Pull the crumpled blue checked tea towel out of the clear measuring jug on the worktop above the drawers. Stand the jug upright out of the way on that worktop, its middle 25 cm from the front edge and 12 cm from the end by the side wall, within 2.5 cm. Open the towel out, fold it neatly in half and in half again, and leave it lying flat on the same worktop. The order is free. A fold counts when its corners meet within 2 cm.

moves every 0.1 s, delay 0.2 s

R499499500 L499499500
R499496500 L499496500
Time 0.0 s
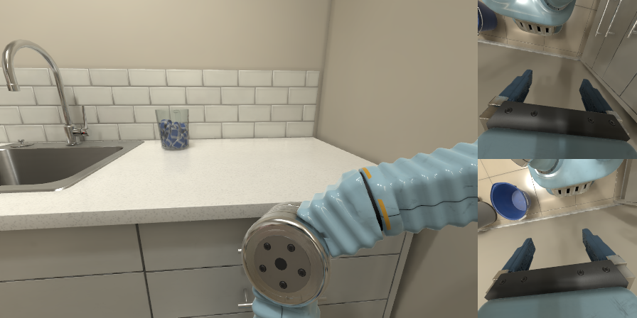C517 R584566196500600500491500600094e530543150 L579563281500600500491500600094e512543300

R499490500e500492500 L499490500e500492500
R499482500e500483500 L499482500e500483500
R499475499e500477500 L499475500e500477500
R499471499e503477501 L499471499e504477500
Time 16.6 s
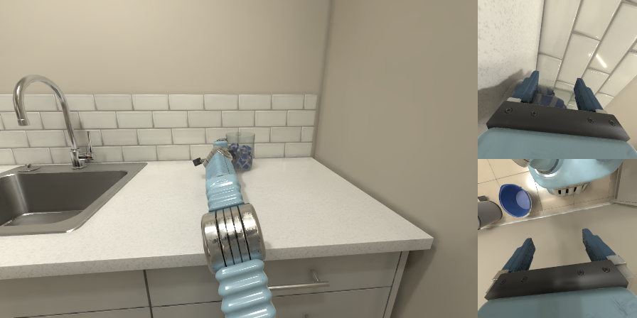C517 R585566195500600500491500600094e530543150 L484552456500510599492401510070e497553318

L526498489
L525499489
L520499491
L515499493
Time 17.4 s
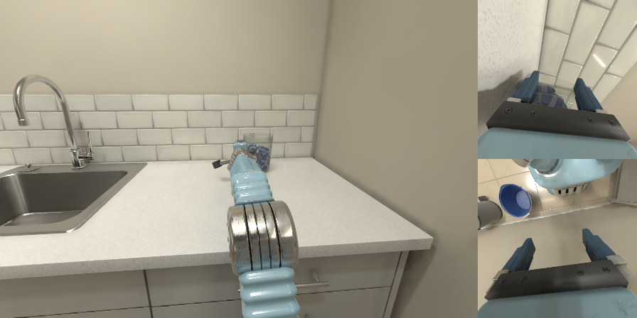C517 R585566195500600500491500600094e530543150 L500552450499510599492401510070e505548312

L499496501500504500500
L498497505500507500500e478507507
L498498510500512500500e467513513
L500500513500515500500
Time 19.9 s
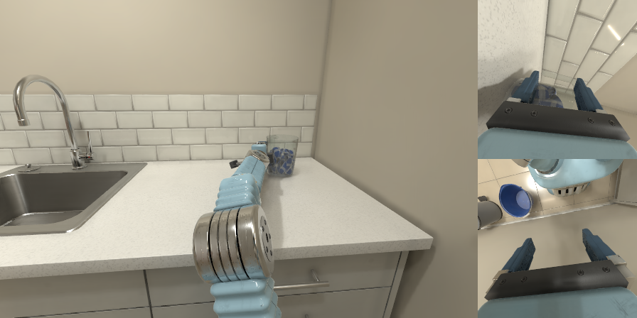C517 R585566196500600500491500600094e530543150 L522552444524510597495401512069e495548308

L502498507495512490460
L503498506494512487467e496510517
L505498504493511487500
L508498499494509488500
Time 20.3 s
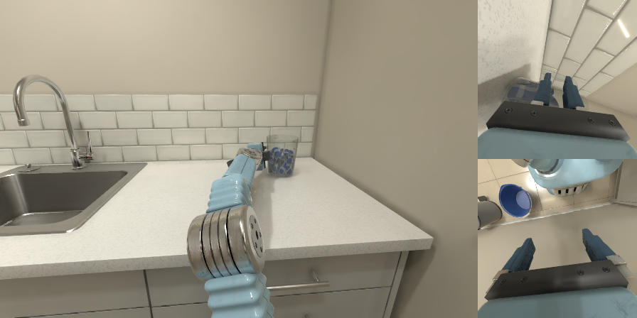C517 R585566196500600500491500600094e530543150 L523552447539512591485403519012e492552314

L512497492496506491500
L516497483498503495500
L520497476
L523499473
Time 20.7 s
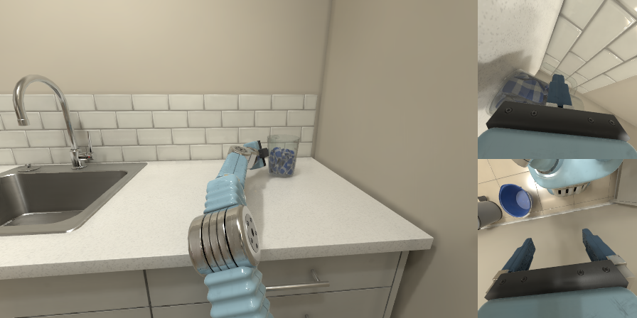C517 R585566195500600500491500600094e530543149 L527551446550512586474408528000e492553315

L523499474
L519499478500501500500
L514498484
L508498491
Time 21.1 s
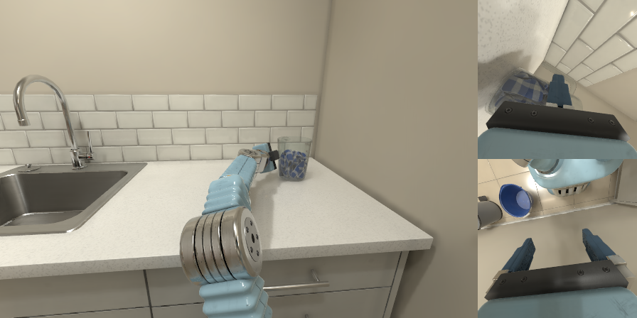C517 R585566196500600500491500600094e530543150 L535552436550512586473408528000e490549306

hold
hold
hold
L500498501500504500500
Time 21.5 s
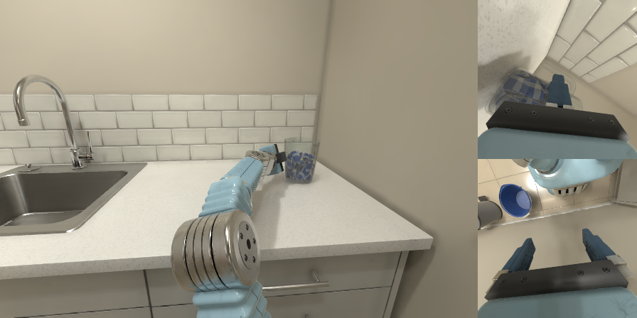C517 R585566196500600500491500600094e530543150 L538552433551512585474408529000e490549305

L502498503500508500500
L506498506500513500500
L508498506500516500500e507509523
L511498499500514500500e505506516
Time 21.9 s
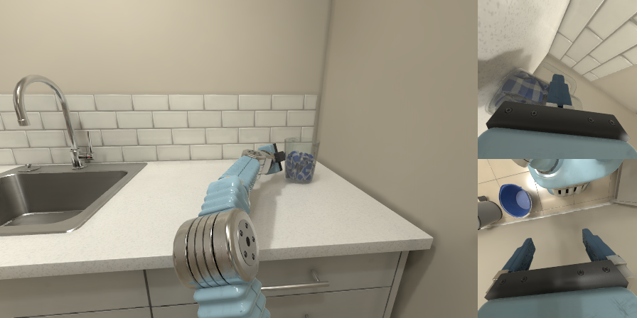C517 R585566196500600500491500600094e530543150 L539552434559512580477408532000e490550309

L512497489501510500500e499501503
L514497477e493496488
L515498470500502500500
L517499466
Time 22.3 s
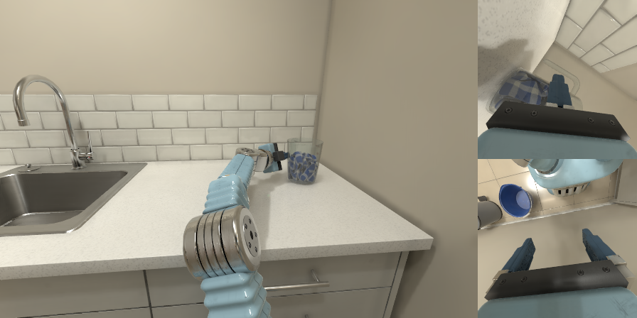C517 R585566195500600500491500600094e530543149 L544552431571512570482408534000e490551311

L517498466
L516498467
L515498470
L512498476
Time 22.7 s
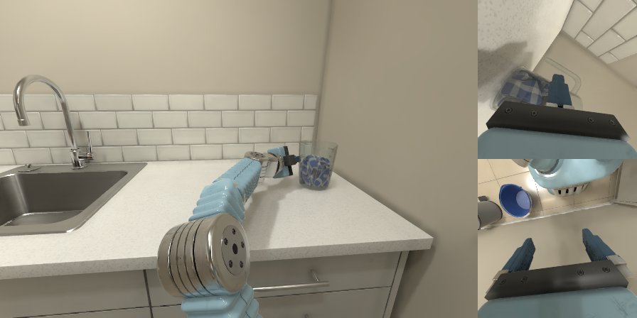C517 R585566196500600500491500600094e530543150 L551552418570512570482408534000e484549301

L508498482
L504498490
L502498495
hold
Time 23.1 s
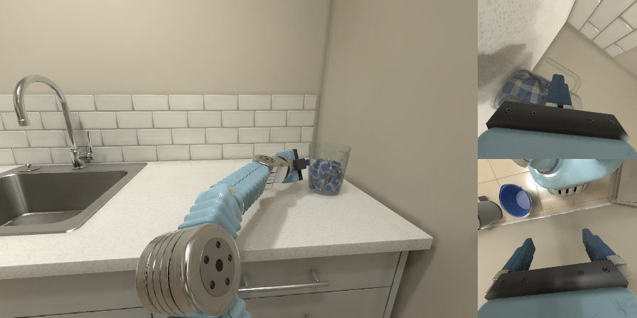C517 R585566196500600500491500600094e530543150 L555552411571512570482408535000e482549297

hold
hold
L495496500
L490494500
L486490501501499503500
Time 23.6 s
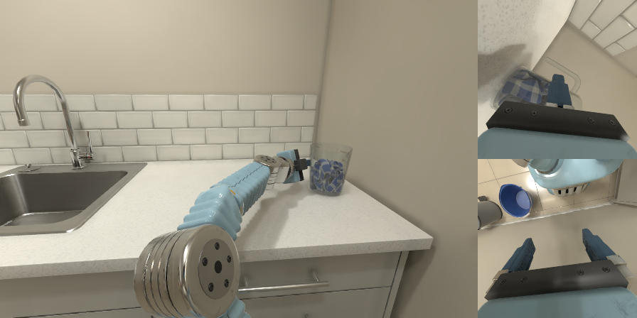C517 R585566196500600500491500600094e530543150 L555551411571512570482408535000e481549297

L485486501501497507500
L488482500501496512500
L492480499501495515500
L495479499502494518500
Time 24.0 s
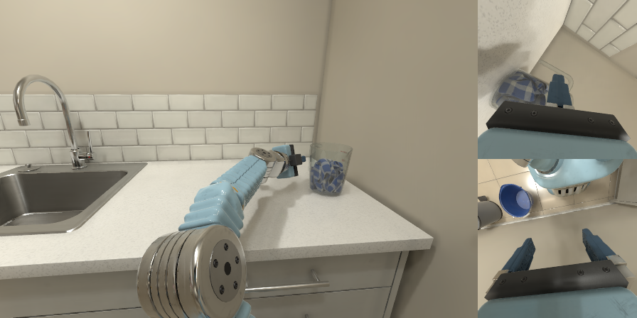C517 R585566196500600500491500600094e530543150 L549547411567518572489406533000e487546293

L496478499502494519500
L495477499502494519500
L495478499501494519500
L495478499501494519500
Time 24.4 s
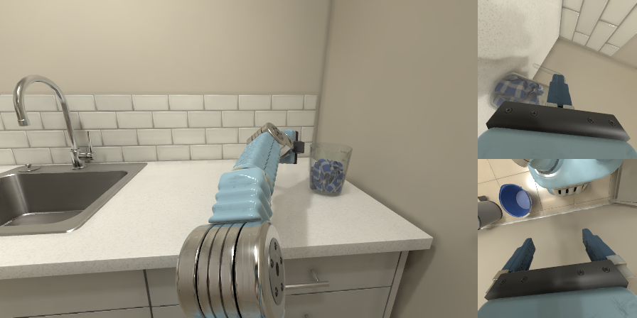C517 R585566196500600500491500600094e530543150 L547539411555532577511406531000e498542291

L495477499502494520500
L495476499502495520500
L495477499501495519500
L496477498501495519500
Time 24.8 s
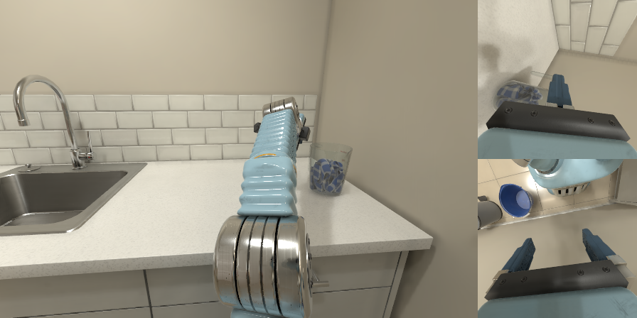C517 R585566196500600500491500600094e530543150 L546530411538543582534411531000e506542294

L497479498501496519540
L500483495502500518540
L504489493502504517540
L509493490502508516540
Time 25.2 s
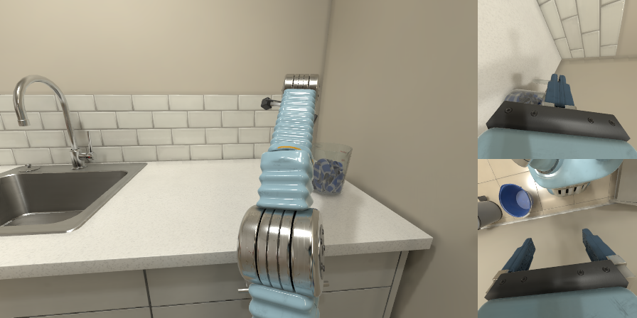C517 R585566196500600500491500600094e530543150 L545523410522550584555423531017e512544302

L513497489502511516500
L514500489502513516500
L515500488502514515500
L514500488502514515500
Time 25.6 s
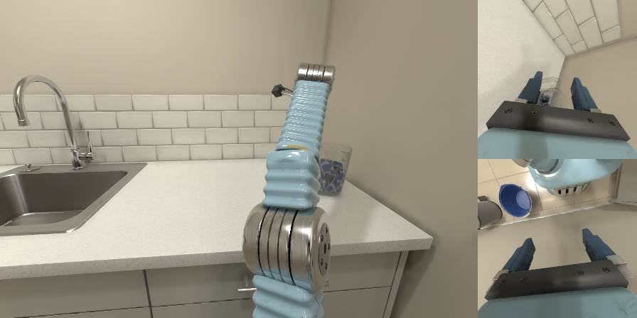C517 R585566196500600500491500600094e530543150 L550522406522552582575437520057e513544303

L515499488502513515500
L515499488502513514500
L514500488503514514500
L514500488503514514500
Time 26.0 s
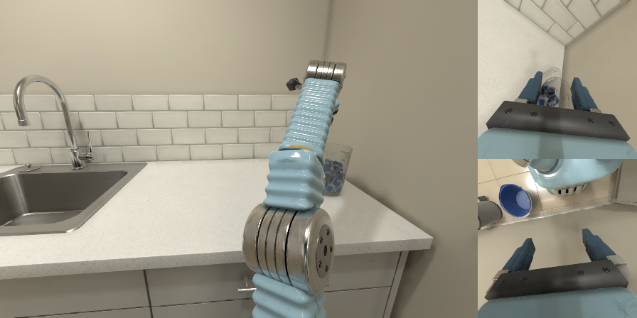C517 R585566196500600500491500600094e530543150 L556522402526555579589454503057e514544303

L514500488503514514500
L514499488503513514500
L512499489503513513500
L509499491502510509500
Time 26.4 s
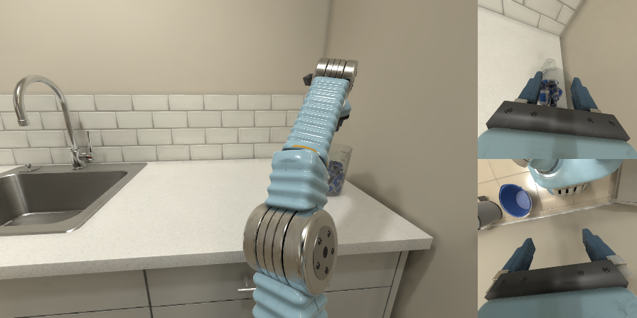C517 R585566196500600500491500600094e530543150 L562523397530557577595473484057e514544303

L505499494501507506500
L502498496
L500498498500501501500
hold
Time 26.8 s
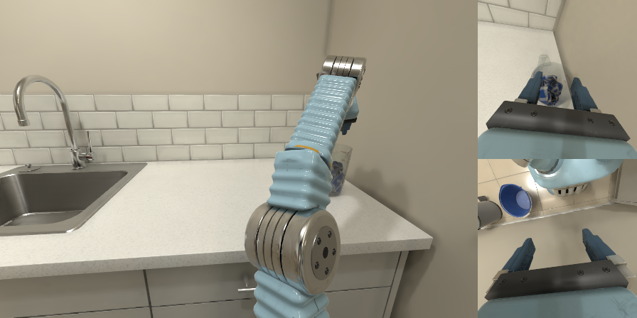C517 R585566196500600500491500600094e530543150 L565523395532559575595483473057e514544304

hold
L500503500498500501497
L501509501495501503500
L503517503491501505500
L504524505487502507500
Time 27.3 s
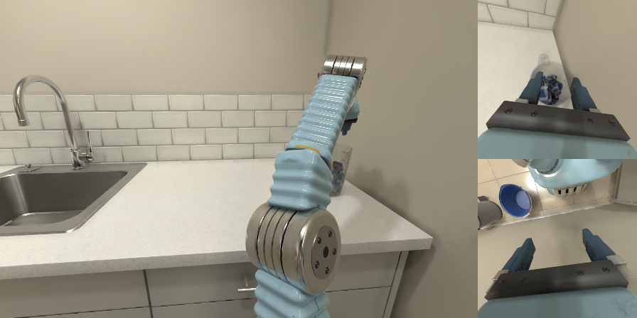C517 R585566196500600500491500600094e530543150 L565524395531561573595484473054e516545305

L505528506486502507500
L505530507486502507500
L504526505489501506500e539525531
L503517502493500504500e528518519
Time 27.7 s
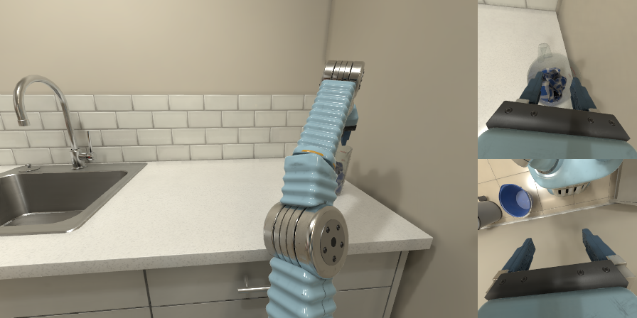C517 R585566196500600500491500600094e530543150 L567534397527574561596487473054e527552317

L500506500
hold
hold
hold
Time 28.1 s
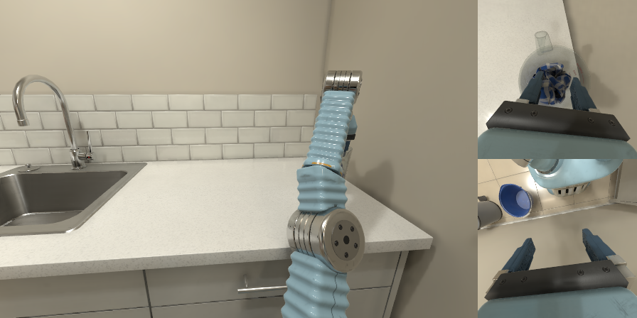C517 R584566195500600500491500600094e530543150 L568540399524580555596490474054e534556322

L500500499499500500500
L500502500e498500501
L500503502499500500500e496499501
L500503502499500500500e497500502
L500503502499500500500e501502503
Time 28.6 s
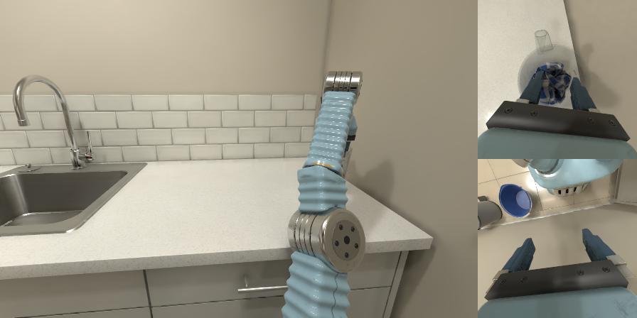C517 R584566196500600500491500600094e530543150 L568542399523581554596490474054e533556322

L500504502499500500500e504504503
L500503502499500501500e504504503
L500503502e504503503
L500503502499500500500e503503503
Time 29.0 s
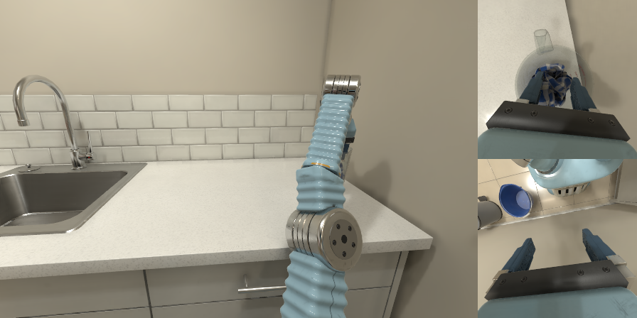C517 R584566196500600500491500600094e530543150 L569544400523582552596490474054e534557323

L500503501499500500500e504504503
L501506503e505503504
L502508505498500501500e503504504
L503511506e501503503
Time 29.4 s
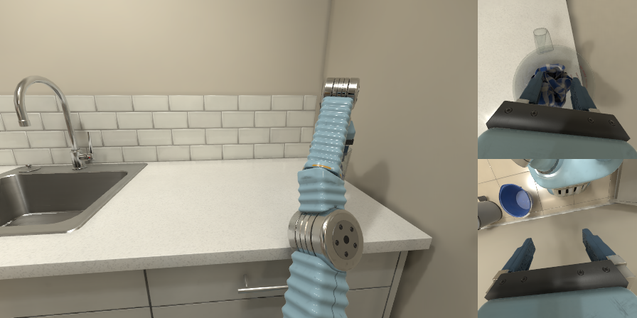C517 R585566196500600500491500600094e530543151 L569545401523583552596490474054e536558325

L503511507498500501500e500503503
L500502504500500500500
hold
R500499503 L501502504499500500500
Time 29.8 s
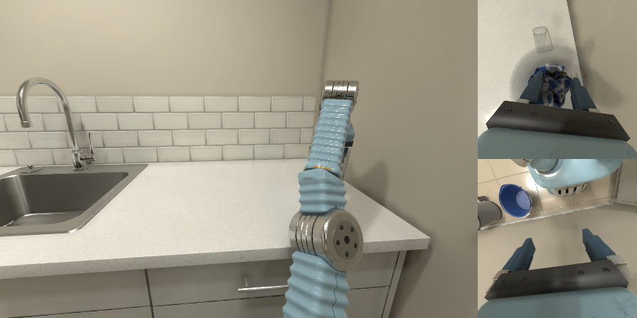C517 R585566196500600500491500600094e530543152 L569546402523583551596490474054e536559327

hold
hold
L500501503500500500460
L500501503500500500460
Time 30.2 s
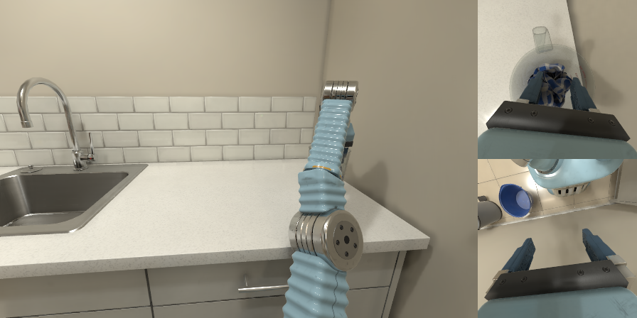C517 R585567197500600500491500600094e530543152 L570546402523583551596489474054e536559327

L500501503499500500460
L500502504499500500462
hold
L501503505499500501500
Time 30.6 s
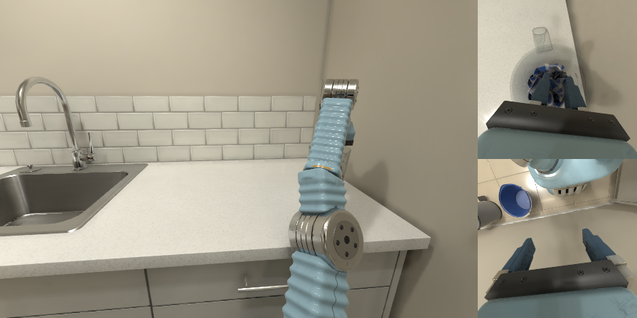C517 R585566196500600500491500600094e530543151 L569545401524583551596489474016e536559326

hold
hold
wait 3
Le497497499
hold
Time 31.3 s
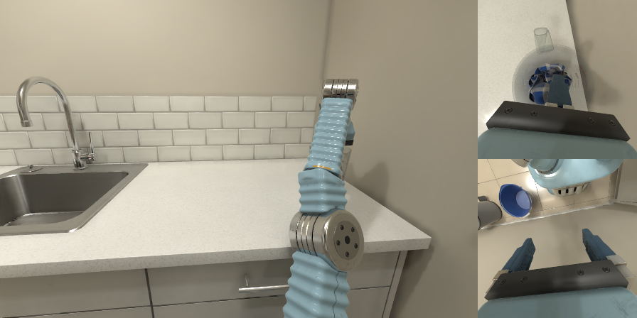C517 R585566196500600500491500600094e531543151 L569545401523582551596489474000e536559326

L498498505501499499500e486491494
L497491504505499497500e477486488
R498498501 L498499501500500500500
hold
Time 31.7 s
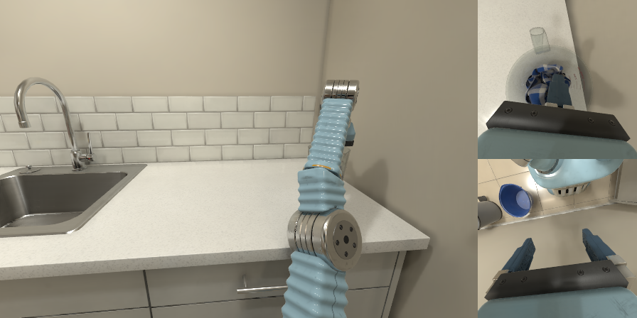C517 R584567196500600500491500600094e529543151 L569546402523583551596490474000e534558326

hold
hold
L499500501
L499499500
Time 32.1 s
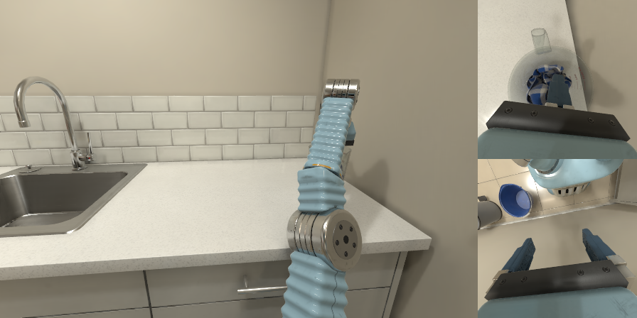C517 R584567196500600500491500600094e529543150 L570546401523583551596490474000e534558325

L498495500501500499500
L497491498503500499500e488492493
R499499500 L497484496506500498500e479485486
L497476494509500497500e476483481
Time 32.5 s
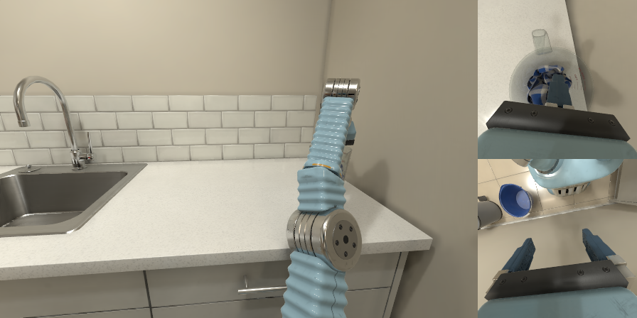C517 R585566195500600500491500600094e529543149 L569544401524582552596489473000e532556323

L496469494511500496500e478484479
L494466495513500496540e479484478
L487469499513498498500e483487480
L480475503512496502500e487491483
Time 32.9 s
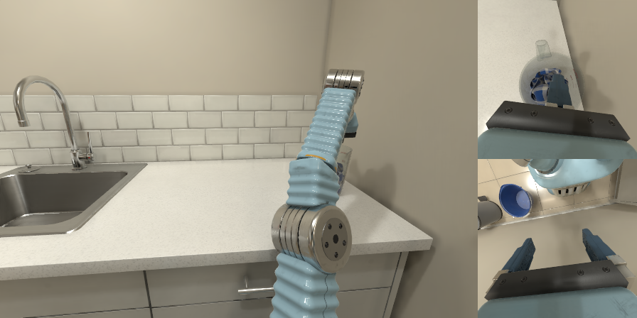C517 R585567195500600500491500600094e530543150 L568534399527573563595489472000e524550315

L473486507509493507500e492495490
L470494508506492509500e495498495
R499499499 L473497507504492508500e497499498
L481498504502494506500e498499499
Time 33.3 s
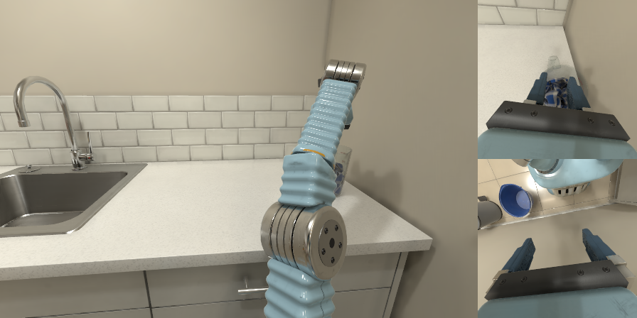C517 R585567196500600500491500600094e530543150 L559528401516565574598500479040e520547311

L490498502501497504500e499499500
hold
L498499499
hold
